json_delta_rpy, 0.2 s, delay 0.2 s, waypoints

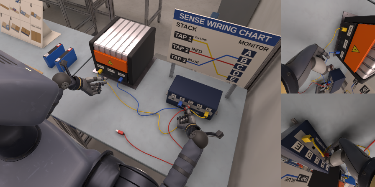R 568 -254 910, 87 50 2, 0 4 -100, 3, tips 15 34 124, 16 57 125, 6 45 63, -10 43 56, -22 42 51. L 486 167 991, 77 -62 -15, -4 -29 96, 14, tips 15 -27 124, 15 -67 125, 6 -44 75, -10 -40 66, -22 -39 59. Base. Camera 35 -267 1692, 53 27 -80, 46 -89 1

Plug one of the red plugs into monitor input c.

{"right": {"position": {"x": 2.5, "y": 0.5, "z": 0.5}, "rotation": {"roll": 0.5, "pitch": 0.0, "yaw": 2.0}, "grip": 0.00, "thumb": {"thumb_x": 1.1, "thumb_y": 12.0, "thumb_z": -3.4}, "index": {"index_x": 2.0, "index_y": -12.8, "index_z": -4.9}, "middle": {"middle_x": -0.1, "middle_y": 0.0, "middle_z": -0.2}, "ring": {"ring_x": -0.1, "ring_y": 0.3, "ring_z": -0.3}, "little": {"little_x": 0.7, "little_y": -1.0, "little_z": 1.2}}, "left": {"position": {"x": 0.0, "y": -0.3, "z": -0.3}, "grip": 0.15, "thumb": {"thumb_x": 0.0, "thumb_y": 0.4, "thumb_z": 0.2}, "index": {"index_x": -0.3, "index_y": -0.6, "index_z": 0.0}, "middle": {"middle_x": -0.1, "middle_y": 0.1, "middle_z": -0.2}, "ring": {"ring_x": -0.1, "ring_y": 0.3, "ring_z": -0.6}, "little": {"little_x": 0.6, "little_y": -0.1, "little_z": -0.1}}, "base": {"forward": 0.3, "left": 0.0, "turn_left": 0.0}}
